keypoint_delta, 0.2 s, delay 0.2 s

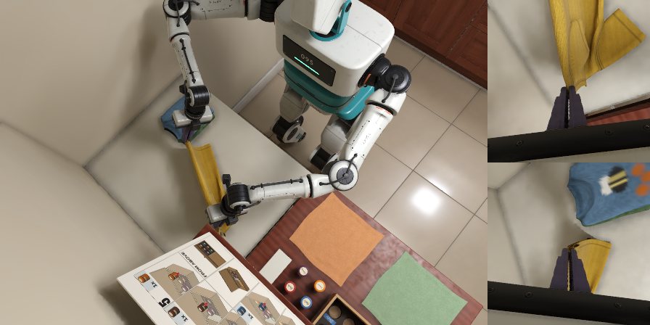R -351 1186 513, -40 91 -15, 84 42 33, 4. L -222 1187 186, -39 91 -16, 84 42 33, 4. Base. Camera 1348, -10 94 32, 99 11 0

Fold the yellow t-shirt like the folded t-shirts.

R487498495503500501495496498 L488496496493497497501500500 B500500500
